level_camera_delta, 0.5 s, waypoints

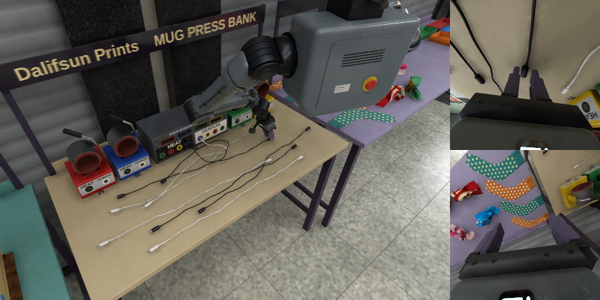R 551 387 1464, 0 100 0, -96 0 -30, 94. L 229 900 1129, 31 93 18, -52 1 86, 24. Base. Camera 1730, 0 66 75, 100 0 0

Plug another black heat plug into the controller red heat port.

R500500500 L502512499500499500500 B500500500
